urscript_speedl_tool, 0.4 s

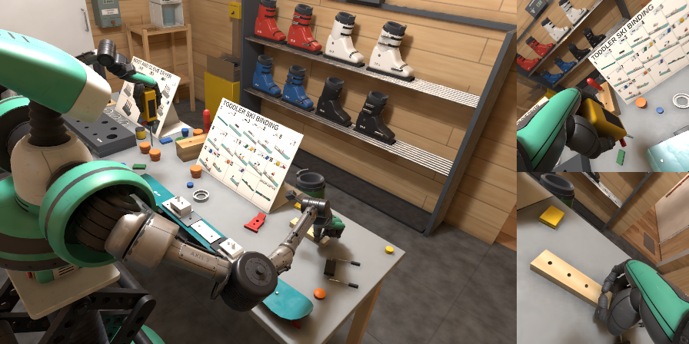R 243 800 833, -2 100 -1, 71 3 70, 0, tips 17 38 105, 19 58 106, 6 44 65, -10 41 57, -22 41 52. L -349 505 1139, -1 100 1, -71 0 -70, 36, tips 14 -21 125, 21 -72 125, 4 -72 125, -12 -63 121, -28 -68 109. Base. Camera 817, 3 55 83, 100 -5 0

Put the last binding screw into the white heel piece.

speedl(in_tool([-0.001, 0.025, -0.011, -0.09, 0.04, 0.00]), a=5) # right
rq_move(255) # right
set_thumb([0.000, 0.000, 0.000]) # right
set_index([0.000, 0.000, 0.000]) # right
set_middle([0.000, 0.000, 0.000]) # right
set_ring([0.000, 0.000, 0.000]) # right
set_little([0.000, 0.000, 0.000]) # right
speedl(in_tool([0.000, 0.001, 0.000, 0.00, 0.00, 0.00]), a=5) # left
rq_move(200) # left
set_thumb([0.000, 0.000, 0.000]) # left
set_index([0.000, 0.000, 0.000]) # left
set_middle([0.000, 0.000, 0.000]) # left
set_ring([0.000, 0.000, 0.000]) # left
set_little([0.000, 0.000, 0.000]) # left
set_base([-0.002, 0.000, -0.001])
